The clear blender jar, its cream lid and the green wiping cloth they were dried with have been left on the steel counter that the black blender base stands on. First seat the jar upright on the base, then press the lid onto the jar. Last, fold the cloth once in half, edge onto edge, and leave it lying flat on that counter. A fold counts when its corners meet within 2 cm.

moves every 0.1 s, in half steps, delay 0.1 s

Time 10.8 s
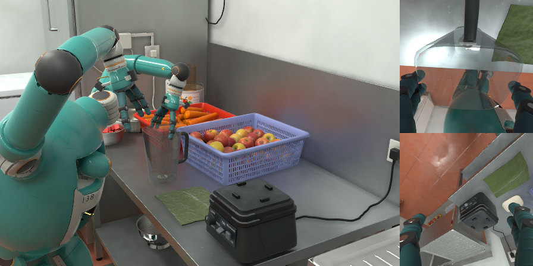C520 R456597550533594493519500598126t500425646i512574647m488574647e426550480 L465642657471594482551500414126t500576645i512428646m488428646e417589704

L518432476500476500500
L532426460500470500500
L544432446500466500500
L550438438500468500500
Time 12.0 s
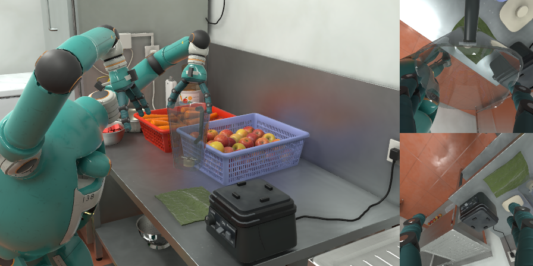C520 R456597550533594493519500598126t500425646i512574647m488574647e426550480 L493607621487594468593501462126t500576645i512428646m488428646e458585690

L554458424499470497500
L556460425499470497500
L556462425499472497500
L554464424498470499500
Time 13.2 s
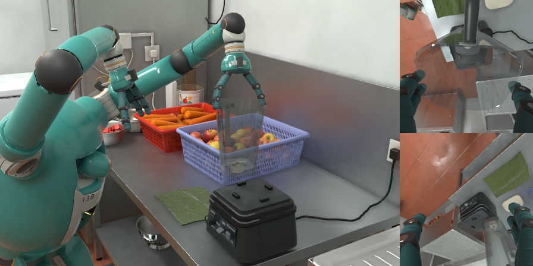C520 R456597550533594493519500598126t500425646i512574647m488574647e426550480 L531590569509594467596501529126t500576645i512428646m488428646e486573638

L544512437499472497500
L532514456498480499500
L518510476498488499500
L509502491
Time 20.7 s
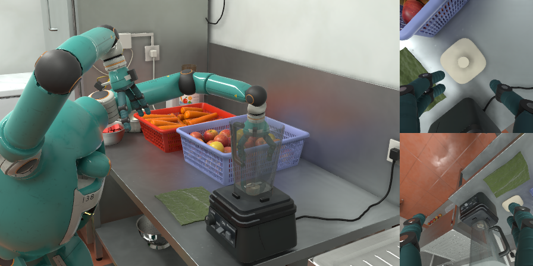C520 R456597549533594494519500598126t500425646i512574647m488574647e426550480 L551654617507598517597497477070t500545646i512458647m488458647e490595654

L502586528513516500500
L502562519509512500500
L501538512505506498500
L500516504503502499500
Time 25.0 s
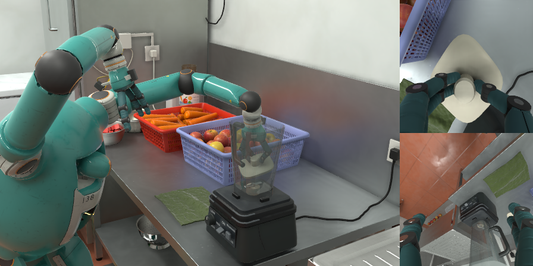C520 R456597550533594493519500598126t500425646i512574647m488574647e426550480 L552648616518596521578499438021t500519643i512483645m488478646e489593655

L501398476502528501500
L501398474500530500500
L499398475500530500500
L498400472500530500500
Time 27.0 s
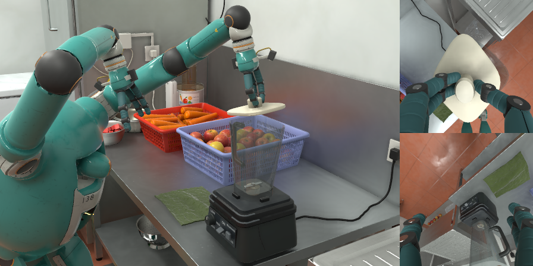C520 R456597549533594493519500598126t500425646i512574647m488574647e426550480 L540585556526596490467499406020t500518643i512483645m488479646e481567609

L496502485500506500500
hold
hold
hold
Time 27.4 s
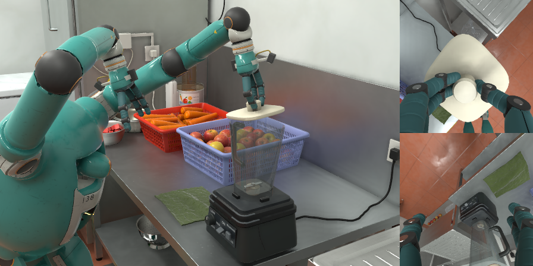C520 R456597549533594493519500598126t500425646i512574647m488574647e426550480 L540585553525596489463499407021t500519644i512483645m488478646e481567606

L502504501501500503500
L504510497505502504500m500524490
L504514495506504505500
L504514495508502506500
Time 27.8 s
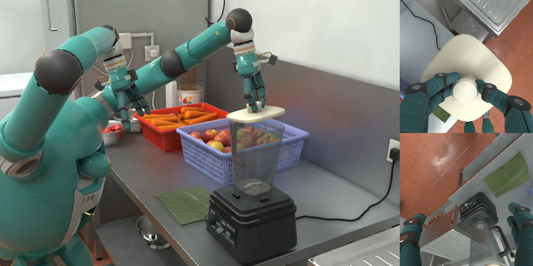C520 R456597550533594493519500598126t500425646i512574647m488574647e426550480 L540587553523597491462500407023t500520644i512482645m488477646e480568603

L504512497
L504512497502502501500
L504512502
L502512501
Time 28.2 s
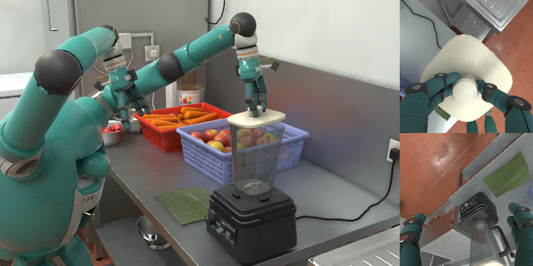C520 R456597549533594493519500598126t500425646i512574647m488574647e426550480 L541590553520598493461502408025t500521644i512482645m488476646e479569598

L503510499
L503510499
hold
Lt500475489i500515494m500528489
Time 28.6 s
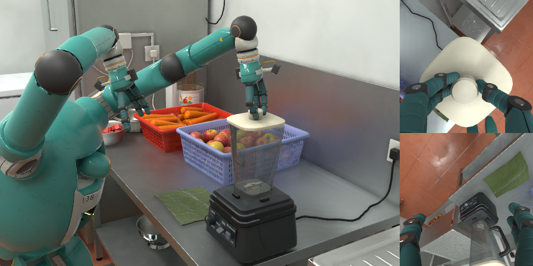C520 R456597549533594494519500598126t500425646i512574647m488574647e426550480 L542592553520598493461502408026t500522645i512482645m488475646e480570600

hold
hold
L501500498500498500500
L502502496
L502504496501498498500
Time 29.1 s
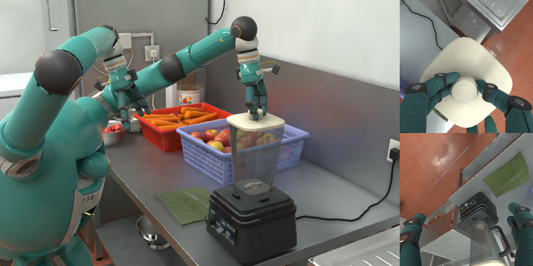C520 R456597549533594493519500598126t500425646i512574647m488574647e426550480 L542592553520598493462501408028t500522645i512482646m488473646e480570599

L501508498
L501510498
L501512498
L503516499
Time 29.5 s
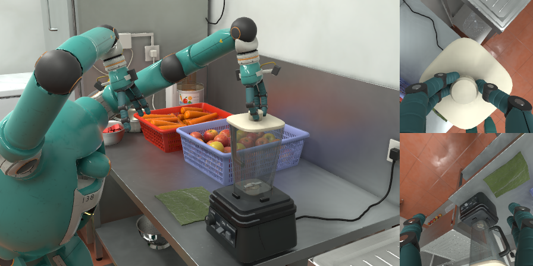C520 R456597550533594493519500598126t500425646i512574647m488574647e426550480 L542593552520598494463502407028t500522645i512481646m488473646e481571599

L503520499
L504524497t500473488i500518493m500527492
L504528497
L504530497
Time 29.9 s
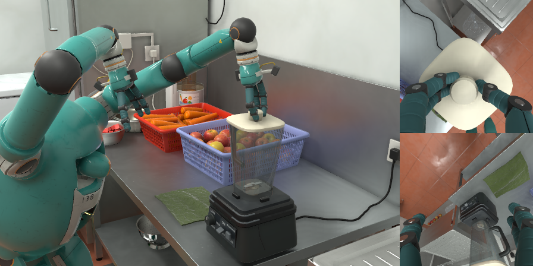C520 R456597549533594494519500598126t500425646i512574647m488574647e426550480 L542593552521598494463502407027t500521644i512481646m488472646e481571601

L503500499
hold
hold
hold
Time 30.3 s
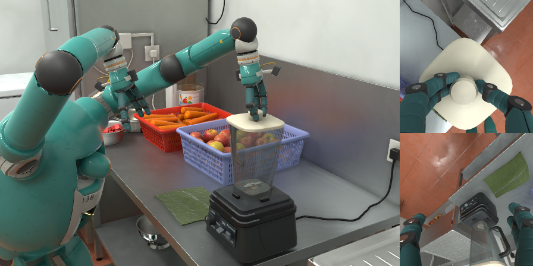C520 R456597549533594494519500598126t500425646i512574647m488574647e426551480 L542593552520598494463502407027t500521644i512481646m488472646e480571599

R500500500 L502502501498500499500
hold
L500500500
L500496500
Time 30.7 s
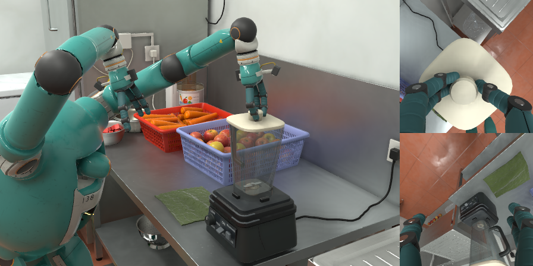C520 R456597549533594493519500598126t500425646i512574647m488574647e426550480 L542593552521598494463502407027t500521644i512481646m488472646e481571600

L500494500
hold
hold
hold
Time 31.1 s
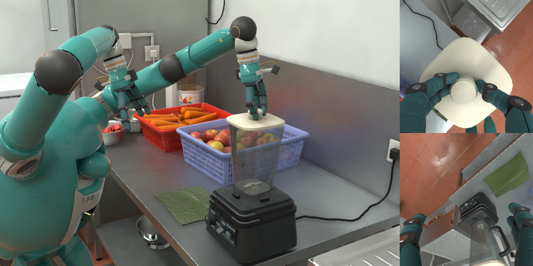C520 R456597549533594493519500598126t500425646i512574647m488574647e426550480 L541592552520598494462502407027t500521644i512481646m488472647e480570599

L503492499499498497500
L503484499499496497500
L500482500500496496500
L498484499498496495500
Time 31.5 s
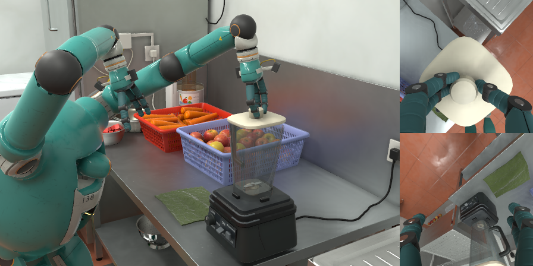C520 R456597549533594493519500598126t500425646i512574647m488574647e426550480 L542590552522597494464502407027t500521644i512481646m488472647e479570597

L500490500
L500496500
hold
hold
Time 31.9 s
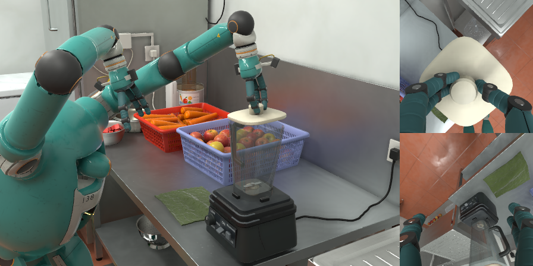C520 R456597550533594493519500598126t500425646i512574647m488574647e426550480 L542588552524597493466502406027t500521644i512481646m488472647e479568598

hold
hold
L500504500502500501500
L500506500503500504500
L498508499503500504500
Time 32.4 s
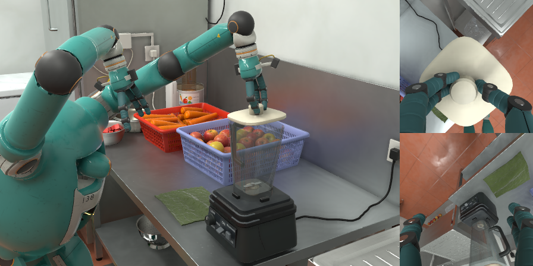C520 R456597549533594493519500598126t500425646i512574647m488574647e426550480 L542588552523597494466502406027t500521644i512481646m488472647e479569598

L498510499503498504500
L500512500503498504500
L500512500
L502510501502500501500
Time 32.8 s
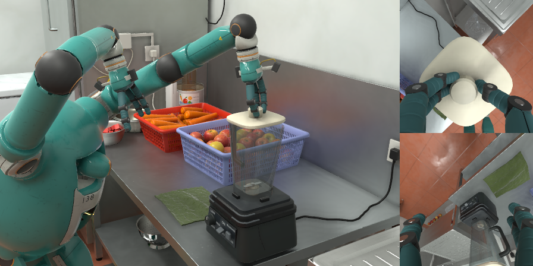C520 R456597549533594493519500598126t500425646i512574647m488574647e426550480 L541591552521598496466503406027t500521644i512481646m488472647e478570594

L504510502
L501510498
L501512498
L501512498
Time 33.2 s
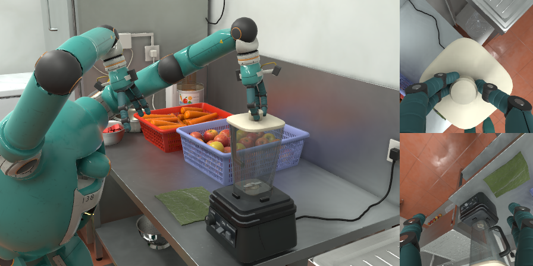C520 R456597549533594494519500598126t500425646i512574647m488574647e426550480 L542593552521598497466504406027t500521644i512481646m488472647e479571596

L501516498
L503520499
L503524499
L504528497
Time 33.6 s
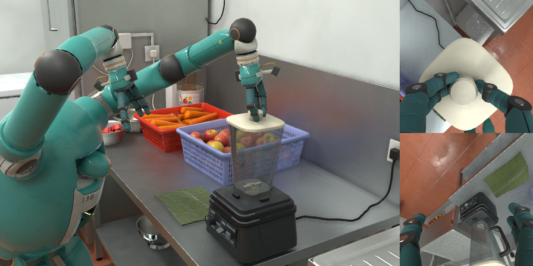C520 R456597549533594494519500598126t500425646i512574647m488574647e426550480 L542593552522598496466504406027t500521644i512481646m488472647e480571598

L504534497
L505538498
L504500500499500502500
R504500500
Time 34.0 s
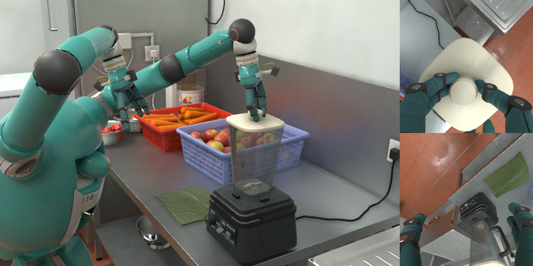C520 R456597549533594494519500598126t500425646i512574647m488574647e426550480 L541593552522598496466504406027t500521644i512481646m488472646e481571599

hold
hold
hold
hold
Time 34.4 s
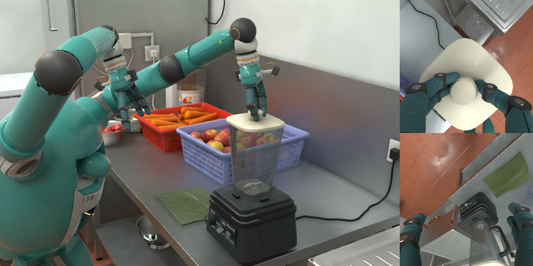C520 R456597549533594493519500598126t500425646i512574647m488574647e426551480 L542593552521598496466504406027t500521644i512481646m488472646e480571598

hold
L503500499500498500500
L504496497498498499500
L504492497497496496500
L504492497
